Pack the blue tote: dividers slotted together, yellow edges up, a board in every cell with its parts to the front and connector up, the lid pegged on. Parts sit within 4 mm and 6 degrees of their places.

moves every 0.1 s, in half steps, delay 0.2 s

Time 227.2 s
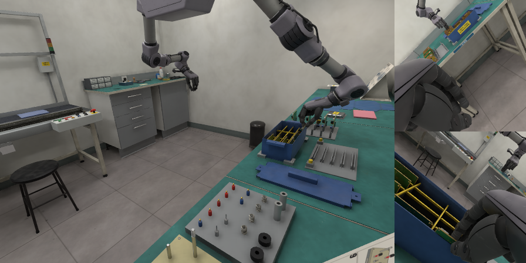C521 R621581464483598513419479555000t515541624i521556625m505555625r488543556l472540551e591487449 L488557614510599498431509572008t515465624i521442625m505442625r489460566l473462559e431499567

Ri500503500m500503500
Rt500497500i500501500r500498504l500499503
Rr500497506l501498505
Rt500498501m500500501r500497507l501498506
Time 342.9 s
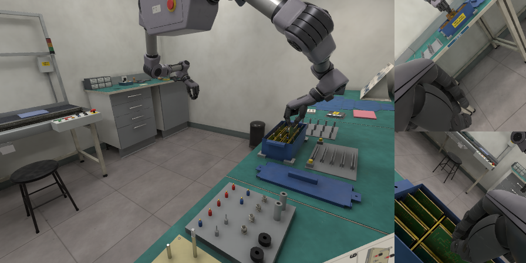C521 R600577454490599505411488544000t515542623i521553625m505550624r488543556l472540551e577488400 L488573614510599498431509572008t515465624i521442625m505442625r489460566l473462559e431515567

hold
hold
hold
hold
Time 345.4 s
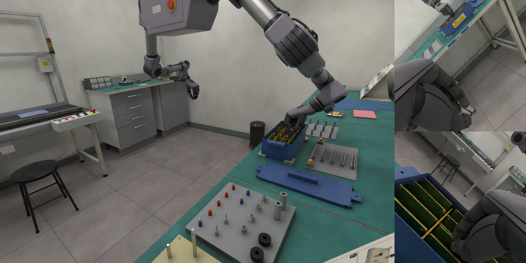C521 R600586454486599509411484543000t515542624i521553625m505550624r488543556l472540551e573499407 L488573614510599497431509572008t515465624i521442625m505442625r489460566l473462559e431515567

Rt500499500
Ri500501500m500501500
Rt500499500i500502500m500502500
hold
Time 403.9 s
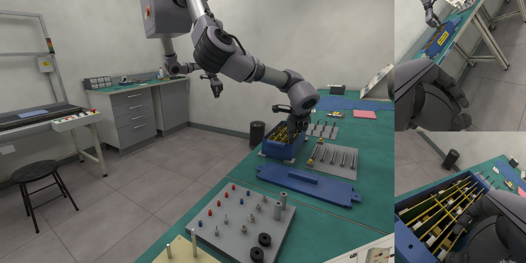C521 R590583431501600503539497592016t515525625i522568626m505543574r489540566l473538559e512498393 L531573617508599493471509595008t515465624i521442625m505442625r489460566l473462559e458515601

R503502500500514500500
R501500499500516500500
R501500499500516500500
R501500499500514500500
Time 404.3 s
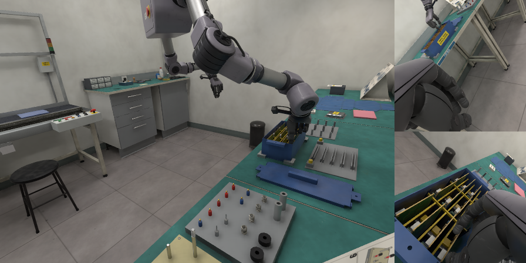C521 R590584431501600503545497589016t515525625i522568626m505543574r489540566l473538559e511498394 L531573617508599493471509595008t515465624i521442625m505442625r489460566l473462559e458515601

R501500499500512500500
R500500500500508500500
hold
R500502500
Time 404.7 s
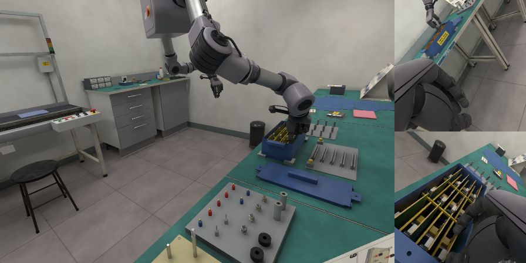C521 R590584431501600503554497584016t515525625i522568626m505543574r489540566l473538559e509498393 L531573617508599493471509595008t515465624i521442625m505442625r489460566l473462559e458515601

Rt500500499
hold
Ri500501500
R500500500500502500500
R500500500500504500500
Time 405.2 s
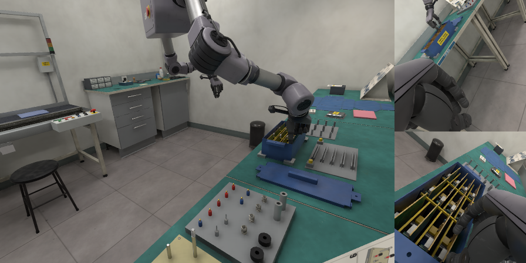C521 R590584431501600503555497584016t515525624i522568626m505543574r489540566l473538559e509498393 L531573617508599493471509595008t515465624i521442625m505442625r489460566l473462559e458515601

R500500500500504500500
R501498501500504500500
R501496501t501500501i500499500
R501496501500498500500
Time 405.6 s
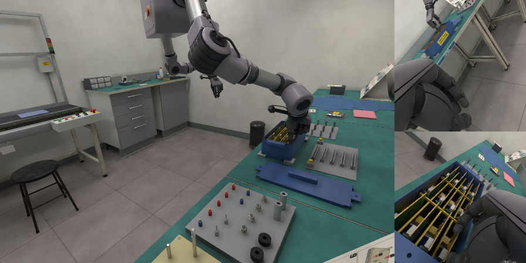C521 R590584431501600503556497582016t515525624i522569626m505543574r489540566l473538559e508498393 L531573617508599493471509595008t515465624i521442625m505442625r489460566l473462559e458515601

R501496499
R501496499500496500500
R500494500
R500494500500496500500
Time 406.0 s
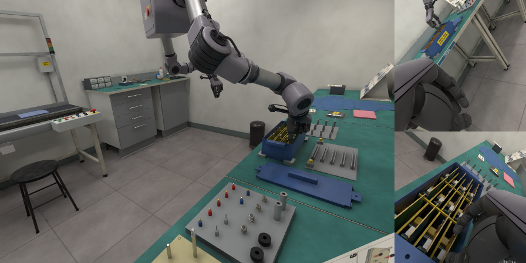C521 R591583431501600503556497583016t515525625i522568626m505543574r489540566l473538559e508498393 L531573617508599493471509595008t515465624i521442625m505442625r489460566l473462559e458515601

R500492500500498500500
R500492500497502500500
R500494500496514502500
R500498500497526503500
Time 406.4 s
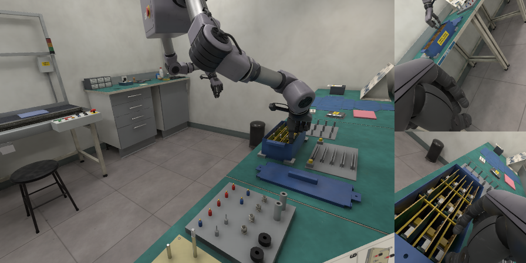C521 R591582431501600503554497584016t515525625i522568626m505543574r489540566l473538559e509497392 L531573617508599493471509595008t515465624i521442625m505442625r489460566l473462559e458515601

R499502499499532501500
R499502499499534501500
R499500499497534500500
R500500500497534500500
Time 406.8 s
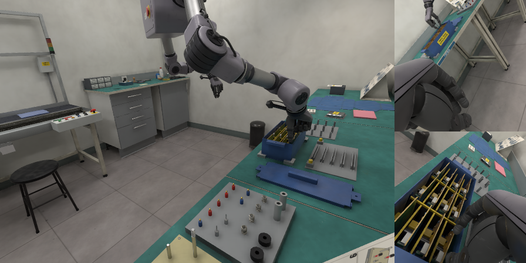C521 R591581431500600501568499573016t516525625i522568626m505543574r489540566l473538559e506498392 L531573617508599493471509595008t515465624i521442625m505442625r489460566l473462559e458515601

R500500500497532500500
R500502500499530501500
R500504500497520503500
R500504500497508503500
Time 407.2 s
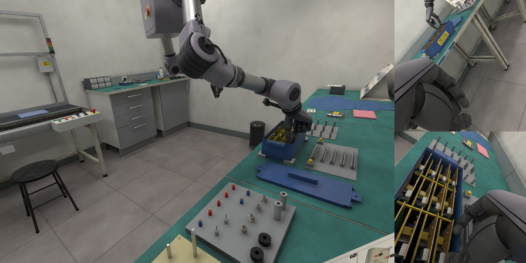C521 R591581430499600499584501555016t516525625i522568626m505543574r489540566l473538559e500501395 L531573617508599493471509595008t515465624i521442625m505442625r489460566l473462559e458515601

hold
hold
hold
hold
R500502500
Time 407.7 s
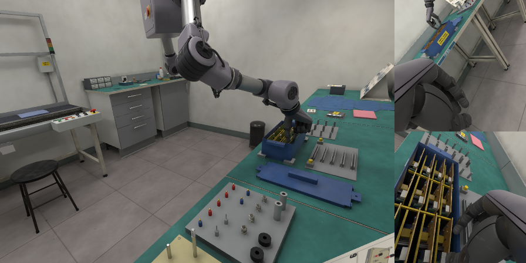C521 R591582430498600498587503549016t516525625i522568626m505543574r489540566l473538559e499503397 L531573617508599493471509595008t515465624i521442625m505442625r489460566l473462559e458515601

hold
R500504500
R501504501500498500500
R500504500
R500504500
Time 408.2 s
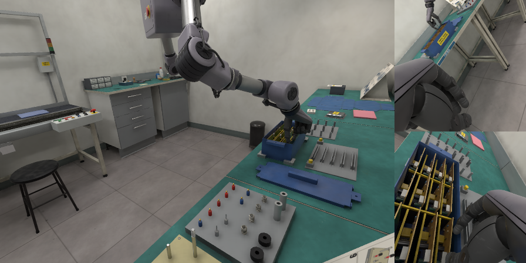C521 R590583430498600498587503549016t516525625i522568626m505543574r489540566l473538559e499503397 L531573617508599493471509595008t515465624i521442625m505442625r489460566l473462559e458515601

R500504500499498501500t499500500
R500504500499496501500
R500504500500492500500
R501504499500488500500
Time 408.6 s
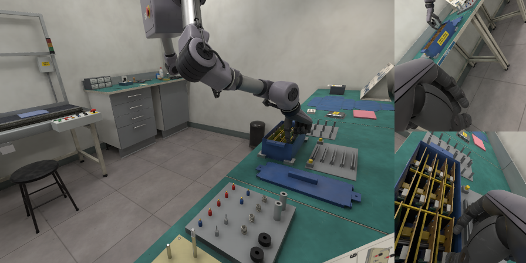C521 R591583430497600498586504551016t515525625i522568626m505543574r489540566l473538559e499504398 L531573617508599493471509595008t515465624i521442625m505442625r489460566l473462559e458515601

R501504499500488500500
R500504500500488500500t500500499i500501500
R497504500500492500500
R497504500500494500500
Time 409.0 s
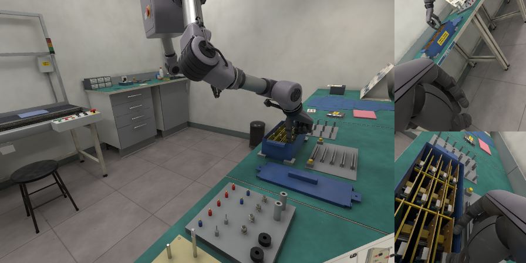C521 R591583430497600497582504557016t515524625i522568626m505543574r489540566l473538559e501503397 L531573617508599493471509595008t515465624i521442625m505442625r489460566l473462559e458515601

hold
hold
Rt500502500i500497499
Rt500506499i499492498m500500498r500500498l500500498
R500502500t500509498i499490497m500500497r500500497
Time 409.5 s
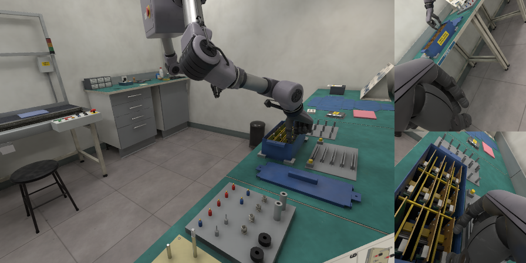C521 R591583430498600497580504560016t515524624i522568626m505543574r489540566l473538559e501502397 L531573617508599493471509595008t515465624i521442625m505442625r489460566l473462559e458515601

R500500500t500509499i499491498m500500497l500500497
Rt501505499i500496499m500500497r500500497
Rt500493502i501509503m500500503r500500503l500500502
R500496500
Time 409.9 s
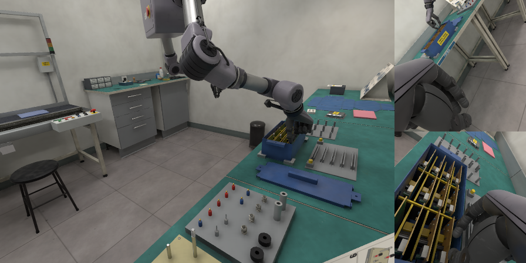C521 R591583430497600497580504560005t515532622i522560623m505544572r489540563l473538557e502502397 L531573617508599493471509595008t515465624i521442625m505442625r489460566l473462559e458515601

hold
R500494500i500502500m500500501
hold
R500494500
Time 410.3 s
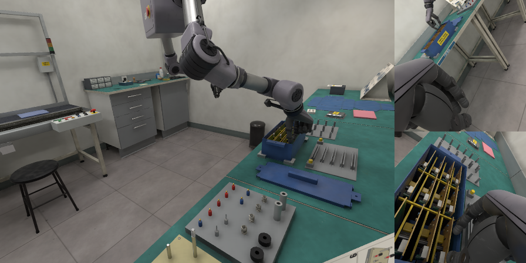C521 R591582430497600497580504560015t515526624i522568626m505543574r489540566l473538559e502502396 L531573617508599493471509595008t515465624i521442625m505442625r489460566l473462559e458515601

R499494501
R502490504
R506488508
R516490521501502499500
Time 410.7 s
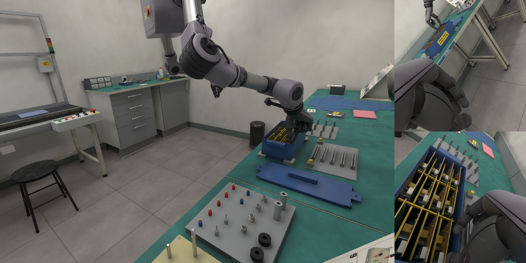C521 R591581430497600497580504560016t515525624i522568626m505543574r489540566l473538559e502501395 L531573617508599493471509595008t515465624i521442625m505442625r489460566l473462559e458515601

R525496532501504499500
R529500542501506499500
R534498546501506499500
R535500547501506499500
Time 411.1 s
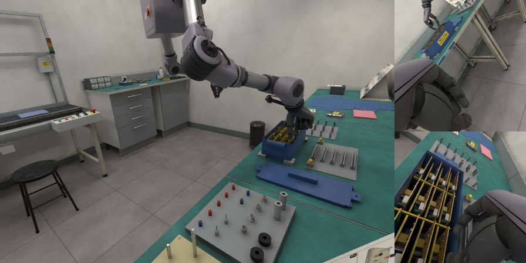C521 R594580434498600498581503559016t515525624i522568626m505543574r489540566l473538559e503504398 L531573617508599493471509595008t515465624i521442625m505442625r489460566l473462559e458515601

R535502545501506499500
R529504539500506500500
R523506531
R515508519
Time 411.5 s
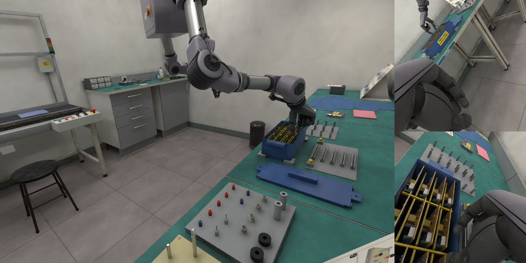C521 R601580443499600499583502555016t515525624i522568626m505543574r489540566l473538559e506512409 L531573617508599493471509595008t515465624i521442625m505442625r489460566l473462559e458515601

R506512506499502501500
R501510499
R501506499499500501500
R500504500
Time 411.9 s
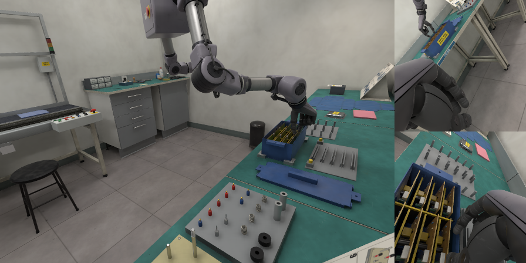C521 R604581448498600498584503554016t515525624i522568626m505543574r489540566l473538559e508516416 L531573617508599493471509595008t515465624i521442625m505442625r489460566l473462559e458515601

hold
hold
hold
hold
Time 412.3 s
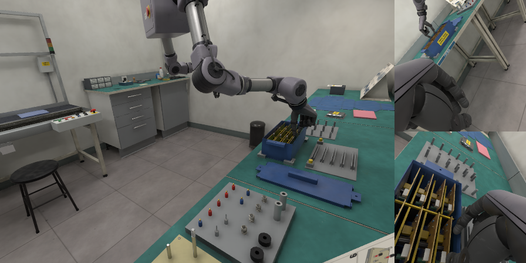C521 R604582448497600498584504554016t515525624i522568626m505543574r489540566l473538559e509516417 L531573617508599493471509595008t515465624i521442625m505442625r489460566l473462559e458515601

hold
R500502500
R500504500
R501504501
R501504501
R500504500500498500500
R500504500500496500500
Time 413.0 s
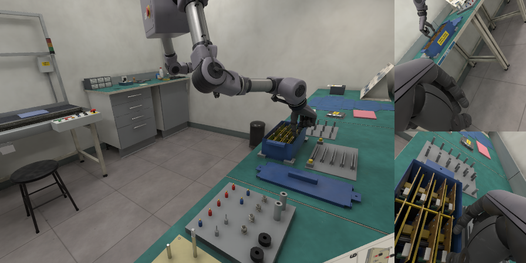C521 R604583448497600498584504554016t515525624i522568626m505543574r489540566l473538559e509516417 L531573617508599493471509595008t515465624i521442625m505442625r489460566l473462559e458515601

R501504499500492500500
R501504499500490500500
R501504499500488500500
R501504499500488500500
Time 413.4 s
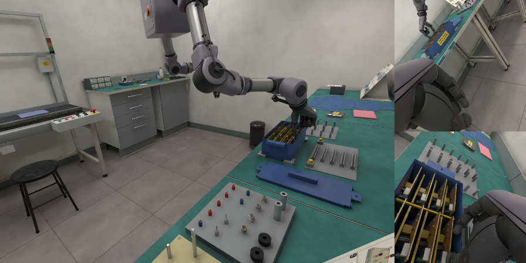C521 R605583448497600497583504556016t515524624i522568626m505543574r489540566l473538559e510516417 L531573617508599493471509595008t515465624i521442625m505442625r489460566l473462559e458515601

R500504500500492500500
R499506499500496500500
R497506500t499502500i500501500
R497506500500498500500
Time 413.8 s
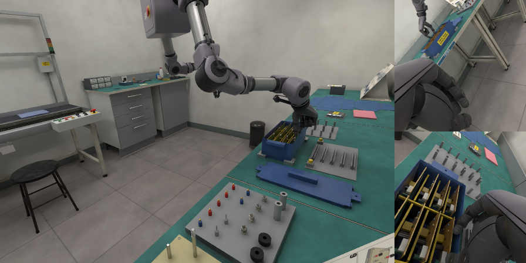C521 R605583447497600497578504562017t515524624i522568625m505543574r489540566l473538559e511515417 L531573617508599493471509595008t515465624i521442625m505442625r489460566l473462559e458515601

hold
hold
hold
R499504501
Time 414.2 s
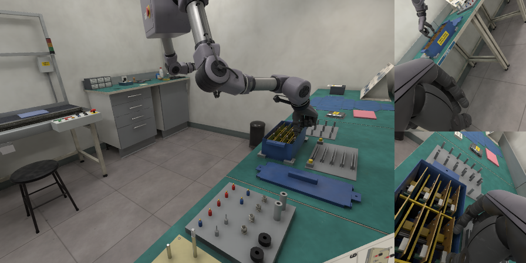C521 R605583447497600496578504563016t515524624i522568625m505543574r489540566l473538559e512515417 L531573617508599493471509595008t515465624i521442625m505442625r489460566l473462559e458515601

hold
R499502501
R499502499t500502500
R499500499
hold
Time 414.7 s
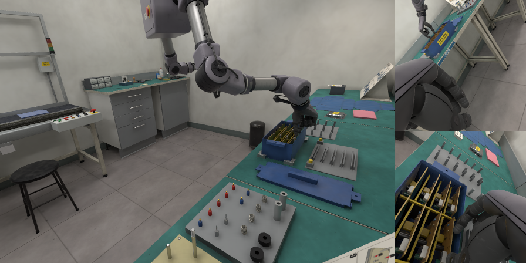C521 R605583448497600497578504563016t514525624i522568625m505543574r489540566l473538559e512515417 L531573617508599493471509595008t515465624i521442625m505442625r489460566l473462559e458515601

R500498500t501500500
R500494500
R500492500t501499500
R500494500t500499500
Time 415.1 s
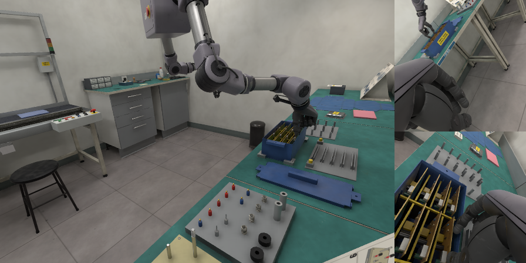C521 R605582447498600497578504563015t515526625i522569625m505543574r489540566l473538559e511515416 L531573617508599493471509595008t515465624i521442625m505442625r489460566l473462559e458515601

R500496500
hold
R500498500
hold
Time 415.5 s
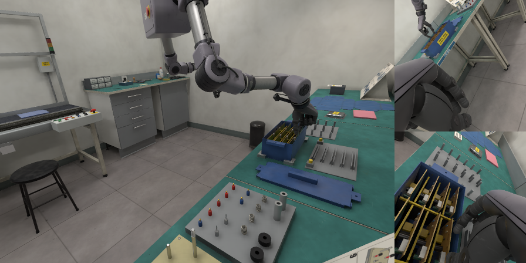C521 R605581447498600497578504563016t515525625i522569625m505543574r489540566l473538559e511515415 L531573617508599493471509595008t515465624i521442625m505442625r489460566l473462559e458515601

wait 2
R497500494500502500500
R491500489
R483498478500504500500
R475498471500506500500
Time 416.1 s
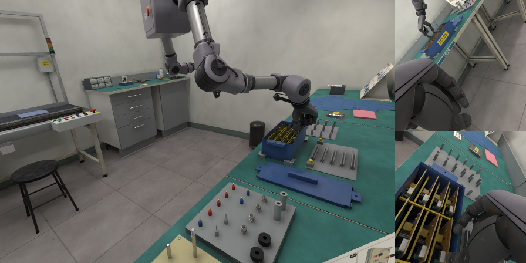C521 R605581447497600497578504562016t515525625i522569625m505543574r489540566l473538559e511515415 L531573617508599493471509595008t515465624i521442625m505442625r489460566l473462559e458515601

R470500465500508500500
R468502464501508499500
R469502462501506499500
R469502462500506500500
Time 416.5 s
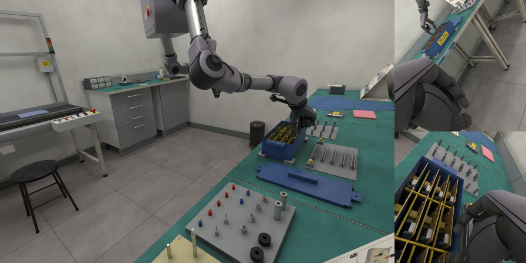C521 R600581441498600497581504559016t515525625i522569625m505543574r489540566l473538559e507511409 L531573617508599493471509595008t515465624i521442625m505442625r489460566l473462559e458515601

R471502461501508501500
R472502465501508501500
R478502474
R488504486
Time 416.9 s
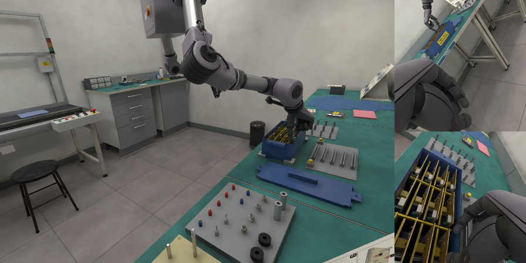C521 R593581433497600498584503555016t515525625i522569625m505543574r489540566l473538559e502506400 L531573617508599493471509595008t515465624i521442625m505442625r489460566l473462559e458515601

R494506494
hold
hold
hold
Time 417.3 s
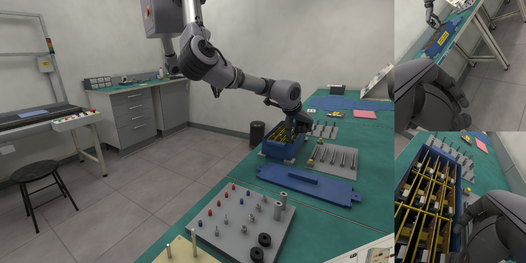C521 R591582430497600498584503554016t515525625i522569625m505543574r489540566l473538559e500502397 L531573617508599493471509595008t515465624i521442625m505442625r489460566l473462559e458515601

hold
R500502500
R499502499
R499504499
R499504499
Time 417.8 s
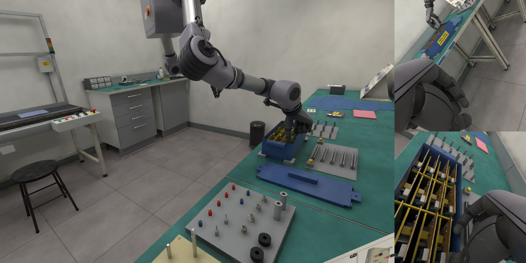C521 R591582430497600498584503554016t515525625i522569625m505543574r489540566l473538559e500503397 L531573617508599493471509595008t515465624i521442625m505442625r489460566l473462559e458515601

R499504499
R500504500
R500506500
R499506501499498501500
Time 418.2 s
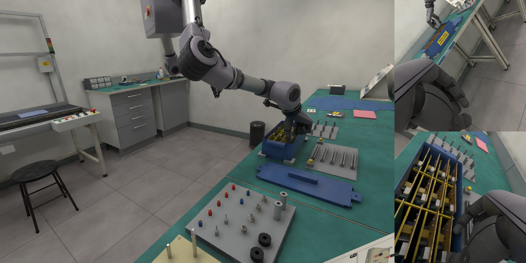C521 R591583430497600498584503554016t515525625i522569625m505543574r489540566l473538559e500503397 L531573617508599493471509595008t515465624i521442625m505442625r489460566l473462559e458515601

R497506500500494500500
R500506500500490500500
R500506497500488500500
R500506500500488500500
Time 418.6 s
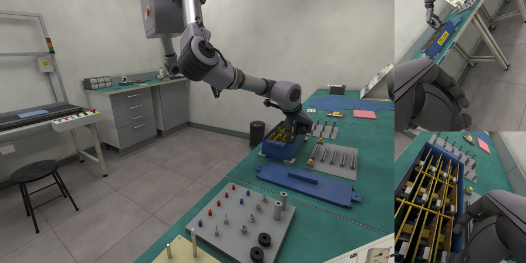C521 R591583430497600497583504556017t515524624i522569625m505543574r489540566l473538559e500503397 L531573617508599493471509595008t515465624i521442625m505442625r489460566l473462559e458515601

R499506499501490499500
R499506499501494499500i500499500
hold
hold
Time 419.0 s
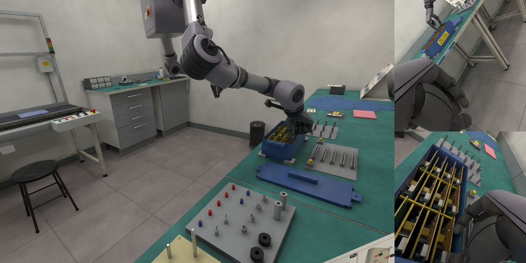C521 R591583430498600497578504562017t515524624i522569625m505543574r489540566l473538559e502502396 L531573617508599493471509595008t515465624i521442625m505442625r489460566l473462559e458515601

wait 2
Rt499501500
R499504501
R499502501
R500502500
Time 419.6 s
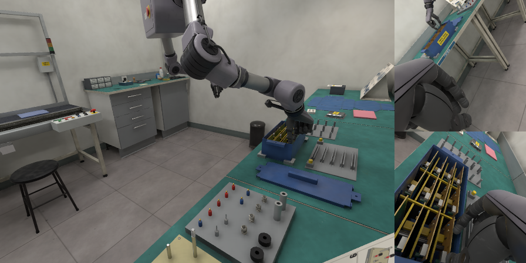C521 R591583430498600497578504563016t515524624i522568626m505543574r489540566l473538559e502502396 L531573617508599493471509595008t515465624i521442625m505442625r489460566l473462559e458515601

R499500499
hold
R500498500t500501500
R501494499t501500500
R501494499
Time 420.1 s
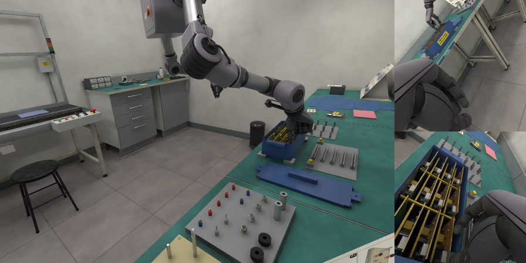C521 R591583430498600497578504563016t514525624i522568626m505543574r489540566l473538559e502501396 L531573617508599493471509595008t515465624i521442625m505442625r489460566l473462559e458515601

R500494500
R500496500
hold
hold
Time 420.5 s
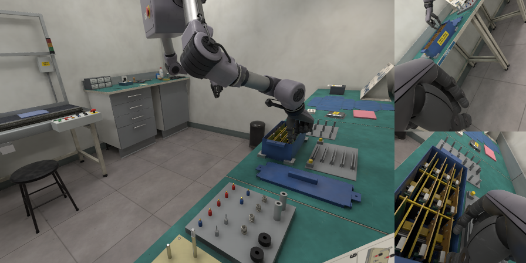C521 R591582430498600497578503563015t515525624i522568625m505543574r489540566l473538559e503501395 L531573617508599493471509595008t515465624i521442625m505442625r489460566l473462559e458515601

hold
R500494494500498500500
R500490483500496500500
R499484466501492499500
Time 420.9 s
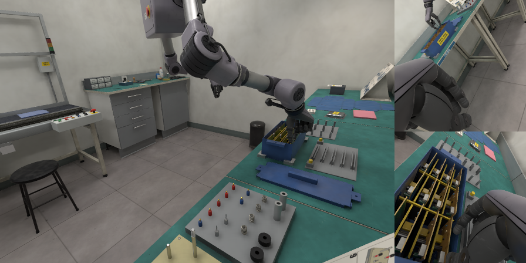C521 R591581430498600497578503563015t515525624i522568625m505543574r489540566l473538559e503500395 L531573617508599493471509595008t515465624i521442625m505442625r489460566l473462559e458515601

R498484453504488498500
R492492442506486497500
R484502432507484496500
R480512428507482496500
